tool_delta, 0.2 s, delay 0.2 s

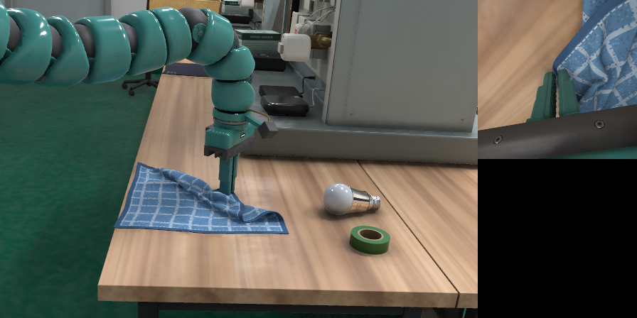R 6 407 980, 0 100 0, -45 0 -89, 6. Camera 421, 2 34 94, 100 -7 0

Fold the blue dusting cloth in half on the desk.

R500500503500500500495
